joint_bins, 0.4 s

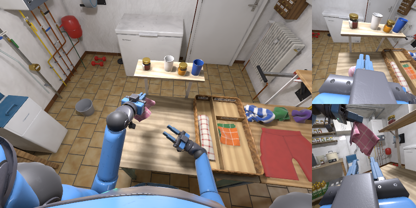R joints 0 -8 76 116 -74 -119, 436 -24 207, 42 86 28, 90 -43 -3, 38. L joints -11 -8 140 3 -68 -3, 517 116 395, 88 -23 -42, -25 -97 0, 6. Torso joints 802. Base. Head 6 54. Camera 102 7 918, 58 6 -81, 10 -99 0

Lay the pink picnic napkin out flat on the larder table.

108 136 120 143 125 152 103 128 128 128 128 128 128 15 128 128 128 128 128 128
